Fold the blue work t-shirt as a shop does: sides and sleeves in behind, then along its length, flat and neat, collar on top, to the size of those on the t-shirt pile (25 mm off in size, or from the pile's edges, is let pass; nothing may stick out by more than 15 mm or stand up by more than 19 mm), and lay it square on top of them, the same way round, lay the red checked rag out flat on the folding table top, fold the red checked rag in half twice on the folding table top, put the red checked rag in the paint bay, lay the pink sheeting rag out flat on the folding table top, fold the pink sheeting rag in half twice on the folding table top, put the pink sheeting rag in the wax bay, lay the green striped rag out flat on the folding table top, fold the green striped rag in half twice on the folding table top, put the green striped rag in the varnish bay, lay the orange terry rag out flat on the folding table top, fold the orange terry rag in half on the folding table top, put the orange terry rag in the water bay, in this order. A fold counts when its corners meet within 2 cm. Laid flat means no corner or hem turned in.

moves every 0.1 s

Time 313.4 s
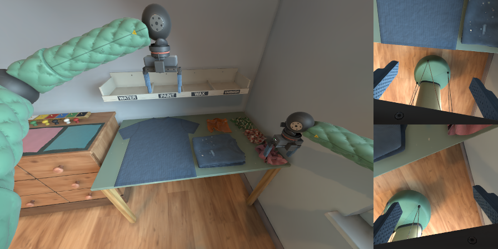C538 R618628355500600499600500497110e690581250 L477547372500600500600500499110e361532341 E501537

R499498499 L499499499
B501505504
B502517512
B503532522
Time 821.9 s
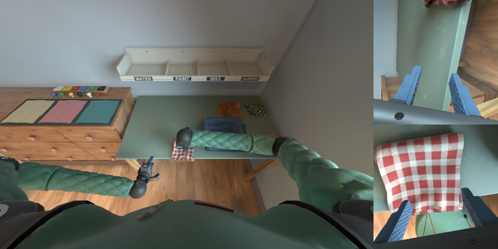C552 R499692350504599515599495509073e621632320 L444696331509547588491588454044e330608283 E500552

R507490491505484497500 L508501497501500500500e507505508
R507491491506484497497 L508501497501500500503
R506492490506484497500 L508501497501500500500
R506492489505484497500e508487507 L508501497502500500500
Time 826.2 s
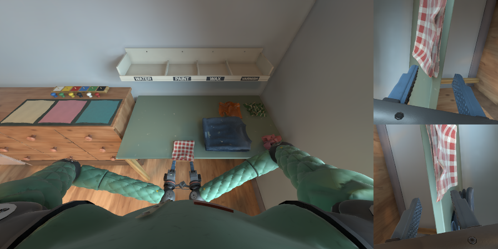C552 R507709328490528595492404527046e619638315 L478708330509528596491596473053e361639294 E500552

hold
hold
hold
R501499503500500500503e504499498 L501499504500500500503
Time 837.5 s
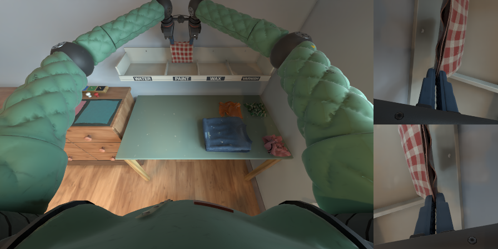C553 R506580491490589545492454589004e591542364 L476580491509588546491547412004e398548361 E500552

R501503512 L500504513
R501501506501500500500 L500501506
L501498501
L501497498
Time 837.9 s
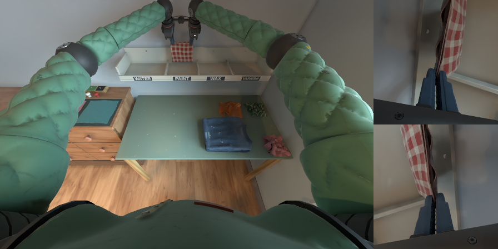C553 R506581494490588546492453588004e588543364 L476581494509588547491548412004e401549362 E500552

hold
hold
hold
hold
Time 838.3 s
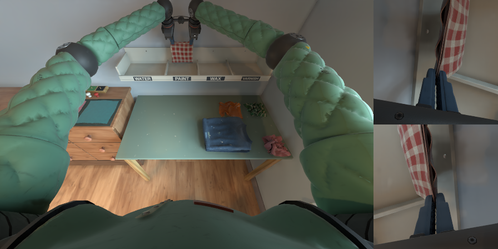C553 R506581494490588546492453588004e588543365 L476581494509588547491548412004e401549362 E500552

L501498499
L501497499
hold
hold
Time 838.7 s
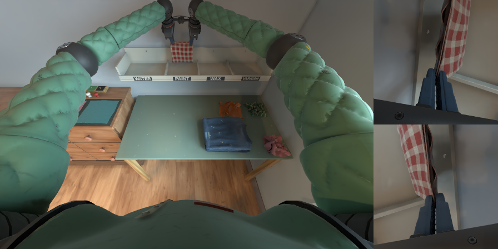C553 R506581494490588546492453588004e588543365 L476581494509588547491548412004e401549362 E500552

hold
hold
hold
hold
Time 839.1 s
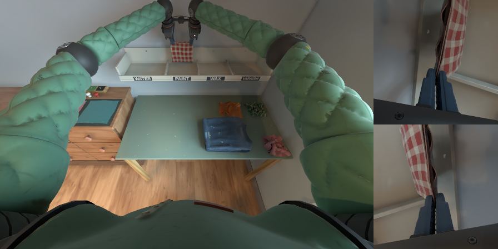C553 R506581494490588546492453588004e588543365 L476581495509588547491548412004e401549362 E500552

R501501502 L501501501
R500504505 L501504504
R500508507501500500500 L500508507501500500500
R500510507 L499510508
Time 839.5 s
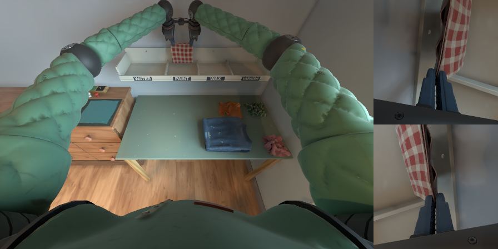C553 R507584497490588546492453588004e585544365 L476584497509588547491548413004e403550363 E500552

R499510504502500500500 L500510504501500500500
R500509501e479508504 L500508500502500500500
R501508496502500500500 L500508495502500500500e511506503
R501506491502500500500 L500507492502500500500
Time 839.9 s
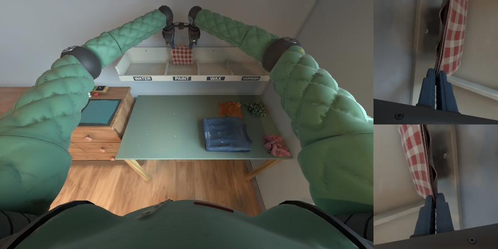C553 R506589497490587549492451587004e586546365 L476589497509586549491550414004e403551362 E500552

R502508488502500500500 L501507489502500500500
R502509487502500500500 L501510488502500500500
R501512487502500500500 L501512488502500500500
R501513488502500500500 L500512488502500500500
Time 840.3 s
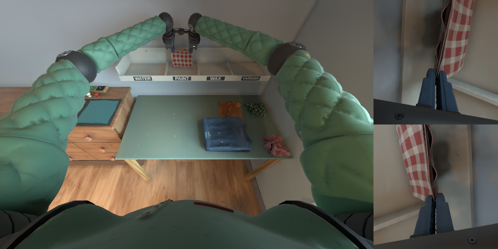C553 R506594493490585552492448585004e592549364 L476594493509585552491553416004e397555361 E500552

R501513488502500500500 L500513487502500500500
R500512487502500500500 L500513487502500500500
R501512486502500500500e500510499 L500513487502500500500
R501513486502500500500 L501513486502500500500
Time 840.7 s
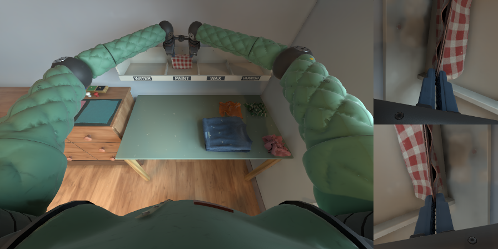C553 R507600487490583554492445583004e598551362 L476600488510583555491556417004e391559358 E500552

R501513487502500500500 L501513486502500500500
R501513487502500500500 L500513488503500501500
R501514487502500500500 L500515488
R501515488502500500500 L500515488502500500500e502510499
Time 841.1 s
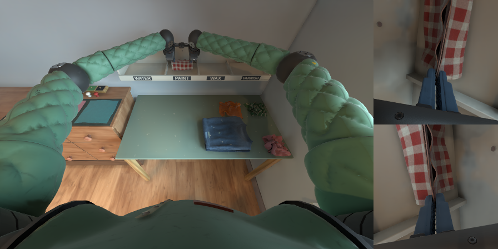C553 R507607483490582557492442581004e603555361 L476607483509581558491558419004e387563356 E500552

R501514490502500500500 L500514489503500500500
R500514490503500500500 L500513490
R500515490 L500513490502500500500
R500513491501500500500 L500512491
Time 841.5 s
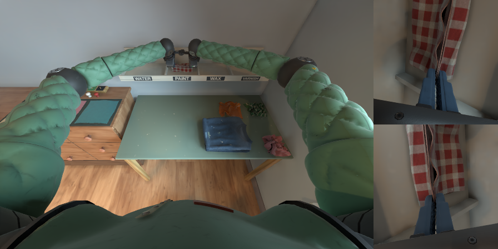C553 R506615479490580559492440579004e606559359 L476614479509579560491561421004e383567354 E500552

R500510493501500500500 L501512492501500500500
R500510493501500500500 L500511493
R500509494501500500500 L500509494
R501508495 L501507495
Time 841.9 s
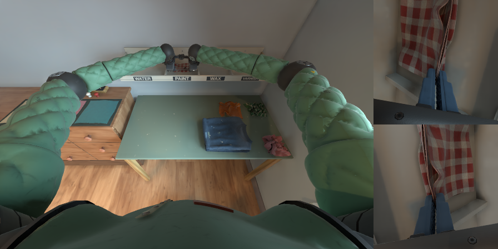C553 R506619477490579561492439579004e607562358 L476619477509579561491562422005e381570353 E500552

R501505496 L501506496
R501503498 L501504497500500500500
R500502498
hold
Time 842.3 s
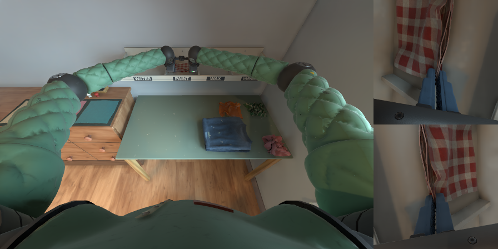C553 R506620477490579561492438578004e607564359 L476620477510578561491562422005e381571353 E500552

hold
R501501499
R501501498
R501499495498500499500 L500498496499500501500
R501498493 L500497493498500501500
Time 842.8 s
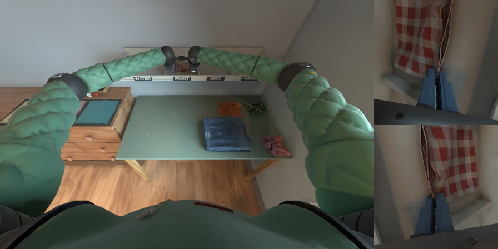C553 R506620476490579560492439579004e608563358 L476620476509579561491561422005e381571352 E500552

R501498492497500500500 L500496491498500500500
R500498491497500500500 L500496491498500500500
R501498491 L499498491498500500500
R501498491498500500500e494499502 L500499492498500500500
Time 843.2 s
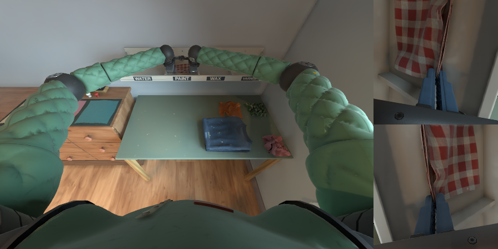C553 R506620472490581558492441581004e609563358 L476620473510581559491559420005e379570352 E500552

R501499491e494501502 L501500492
R502500492 L500501492498500500500
R501501494499500499500 L500501494
hold
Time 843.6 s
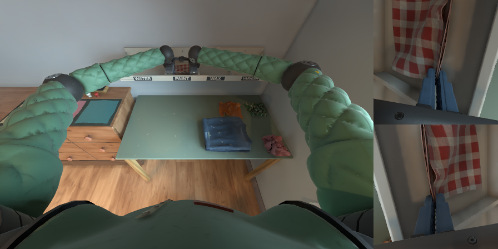C553 R506620470490582557491443581004e610562357 L476620471510582557491558419005e378571351 E500552

L500499499500499501500
hold
hold
R501496499500500500500 L501495499
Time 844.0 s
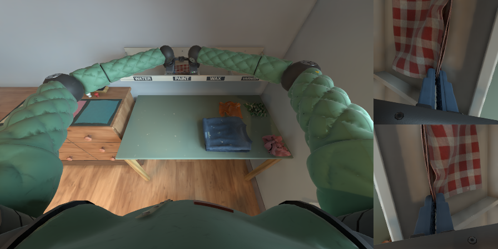C553 R506620470490582557491443581004e610562358 L476620471509581557491558419005e378571351 E500552

R501491500501500500500 L501491499501500500500
R501485501502500500500 L500485501502500500500
R500480502502500500500 L500480502502500500500
R500477504502500500500 L500477504502500500500e510491507
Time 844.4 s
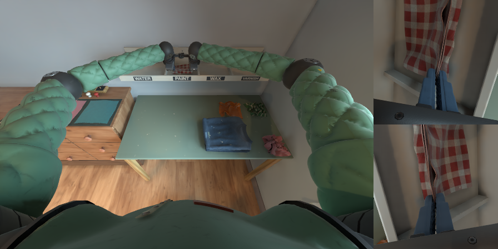C553 R506614471490581558491441580004e611560357 L476614472509580559491560420004e378569351 E500552

R500476506 L500477505
R500474509501500500500 L500474508501500501500
R501473511 L501474511501500501500
R501474512501500500500e483491507 L501474513501500500500
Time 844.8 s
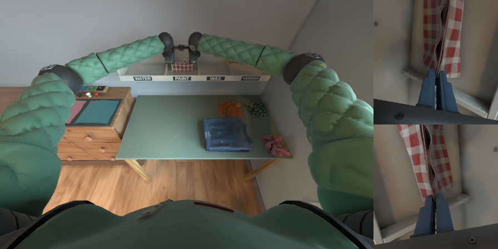C553 R506604476490580559491440579004e609555359 L476603476509579560491561421004e380563353 E500552

R501474513 L501473513501500500500
R501475513502501500500 L501475513502500500500
R501478513 L501477514
R501478515502500500500 L501477516502500500500
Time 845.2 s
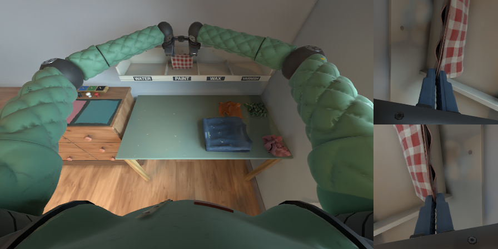C553 R506594483490579561492438578004e605550360 L476594483509578562491562422004e384559355 E500552

R500479516 L500478517
R500480517502500500500 L500480517502500500500
R501482518 L501483517
R500488517502500500500 L501488517
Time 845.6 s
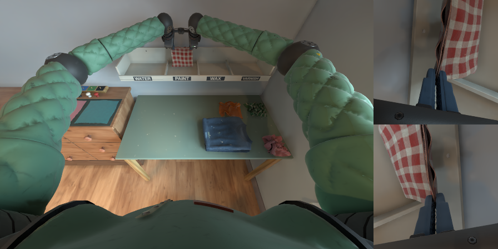C553 R506587491490577562491437577004e600547362 L476587491509577563491564424004e389555358 E500552

R500493516 L501493516502500500500
R501496515e472502507 L501496515e527500511
R501497515 L500498515e528500510
R502497514 L500498515e530502510
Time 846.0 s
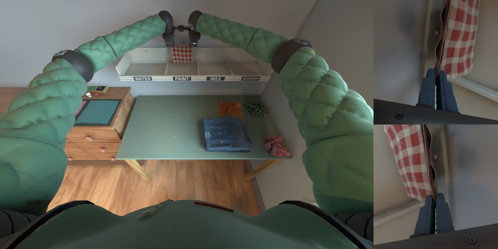C553 R507586498490577563491436577004e594546363 L476586499510576564491565424004e395554360 E500552

R500498513 L500498514
R500499511 L500498511
R501498508 L500498507
L500498502
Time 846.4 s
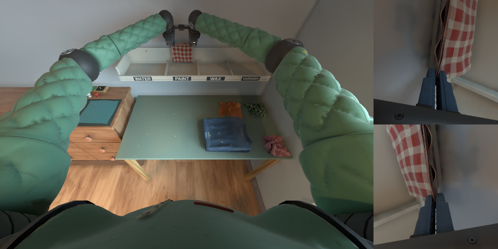C553 R506587503490577563492436577004e589547364 L476587504510576564491565424004e400553361 E500552

L500497499
R501497498
hold
hold
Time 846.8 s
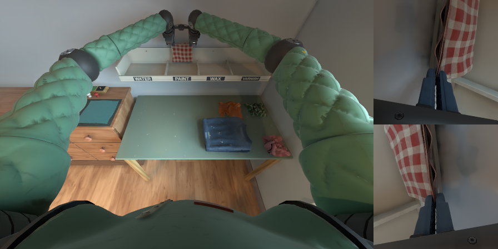C553 R506586503490577563492436576004e588547365 L476586504510576564491565425004e400553362 E500552

hold
hold
hold
hold
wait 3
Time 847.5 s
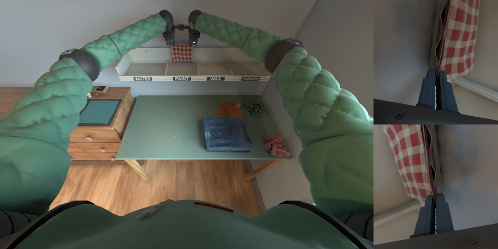C553 R506586503490577563492436576004e588547365 L476586504510576564491565425004e400553362 E500552

hold
R501501498 L500501499
R501504498 L501504499
R501508498501500500500 L501507498
R501509498 L501509497501499500500
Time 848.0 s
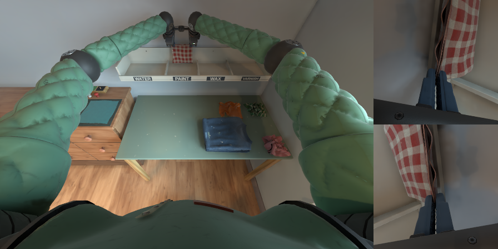C553 R506589503490577564492436576004e589548364 L476588504510576564491565425004e400555362 E500552

R500508497502500500500 L500508497
R500505495 L500505495502500501500
R501503489 L500502489
R501502483501500500500 L500501484501500500500
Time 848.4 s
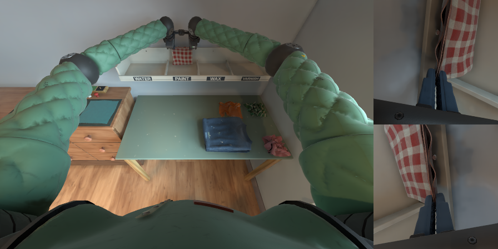C553 R506592501490575565492434575004e591550363 L476592502509575566491567426004e397557360 E500552

R500502480 L501502481
R500503480501500500500 L501504479501500500500
R501505480 L501506480e497506498
R501507481e501507500 L500508481e499507499
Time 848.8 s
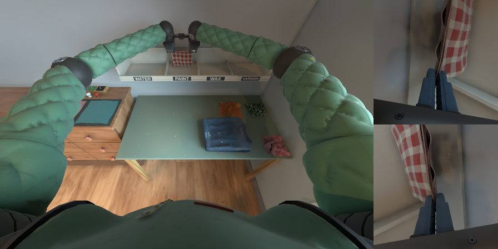C553 R506594494490574566492433574004e599552362 L476594494509574567491568427004e390558358 E500552

R500509482 L500508481e499508499
R501508483 L501509482e501511499
R500511482 L501510482e500512498
R500512482 L501511482
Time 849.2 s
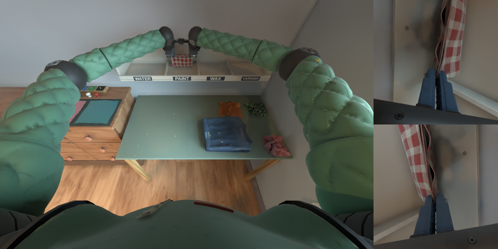C553 R506599486490574566492433574004e604553360 L476599486509574567491567427004e385561355 E500552

R501513483 L501510483
R501513485 L501512485
R501514486 L501513486
R501515487 L501514486
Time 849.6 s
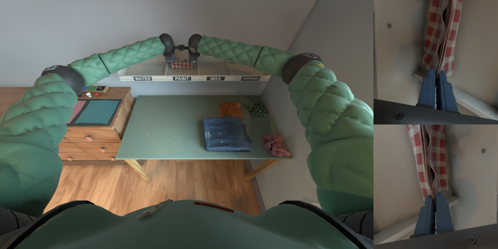C553 R506605480490574566492433574004e608556359 L476605480509574567491567427004e381564353 E500552

R501515488 L501513488
R501515488 L501515489
R500514489 L500516490
R500513491 L500515491
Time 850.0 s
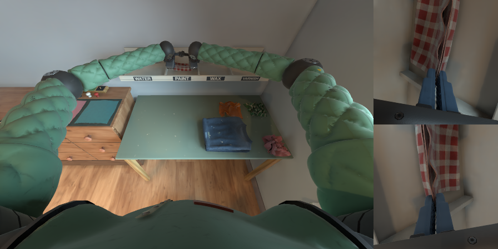C553 R506613476490574566492433574004e610560357 L476612476509574567491567427004e378569351 E500552

R501512493 L501512493
R501511494e492508502 L500512495
R501510495 L500511496
R501508496 L500508496
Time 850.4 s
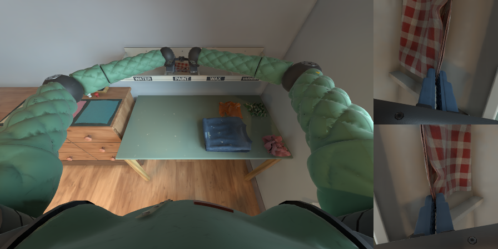C553 R506618474490574566492433574004e611563357 L476618474509574567491567427004e378572350 E500552

R500507497 L500506497
R500505498 L500504498
hold
hold
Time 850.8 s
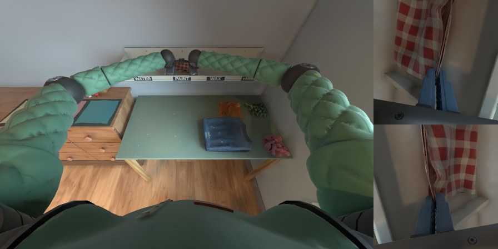C553 R506621473490574566492433574004e611564357 L476620474509574567491568427005e378573350 E500552

hold
R501499497 L500499497
R501499496500500500514 L500499495500500500514
R501498495499500500504 L500498494499500500503
R500497495499500500507 L500497495499500500512e508498505
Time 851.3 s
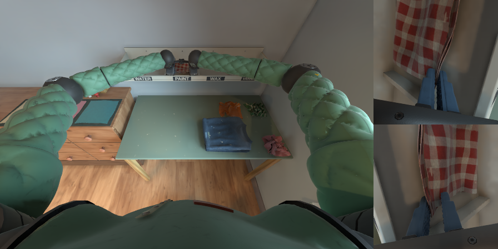C553 R507621472490575566492434574018e612564357 L476620472509574567491567426015e377573350 E500552

R500494495498500500500 L501495495498500500500
R501493495497500500511 L501493495496500500500
R501493493495500500500 L501492493494500500500
R501494491493500500500 L501493491493500500500
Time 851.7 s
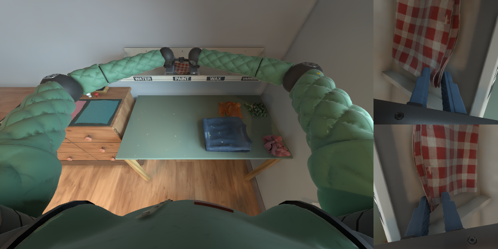C553 R507619470490578562492437577019e612563357 L476619471509578562491563423018e377570350 E500552

R501491491492500500500 L500492491492500500503
R501488493492500499504 L500490493492500500506
R500484494492500500500 L501485494492500500500
R499480494492500500500 L501480494492500500503
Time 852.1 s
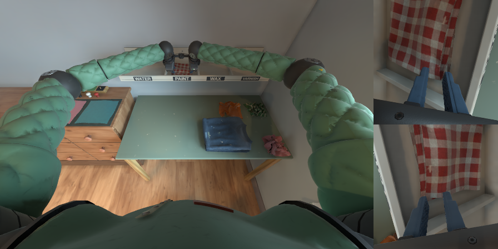C553 R507615468490585552492447584023e611559357 L476615468509584553491553416023e378567351 E500552

R500475493492500500500e486487507 L501475493492500500500
R500473490493500500505 L501474490493500500500
R500468485493500500500 L501468485494500500500
R500466480494500500500 L501464479494500500505e503484503
